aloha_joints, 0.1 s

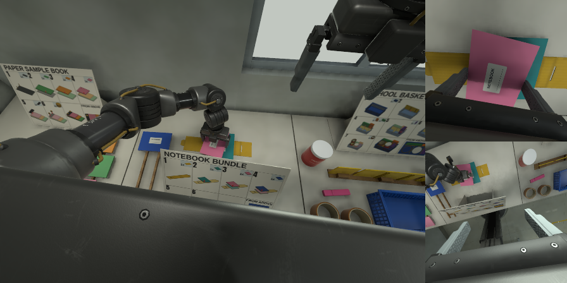R joints 133 27 -84 128 -84 45 -164, 355 -154 573, 0 0 -100, 0 -100 0, 110. L joints 59 4 -88 60 -73 -26 133, 502 56 43, 0 1 -100, -15 -99 0, 104. Torso joints 866. Base. Head 9 62. Camera 114 10 783, 46 7 -88, 15 -99 0
[1.027, 0.061, -1.539, 1.048, -1.282, -0.462, 2.327, 0.95, 2.315, 0.466, -1.472, 2.236, -1.459, 0.785, -2.861, 1.00, 0.866, 0.000, 0.000, 0.000, 0.149, 1.081]

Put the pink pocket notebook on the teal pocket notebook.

[1.010, -0.005, -1.517, 0.968, -1.268, -0.489, 2.415, 0.88, 2.314, 0.466, -1.472, 2.236, -1.458, 0.785, -2.861, 1.00, 0.866, 0.000, 0.000, 0.000, 0.149, 1.081]
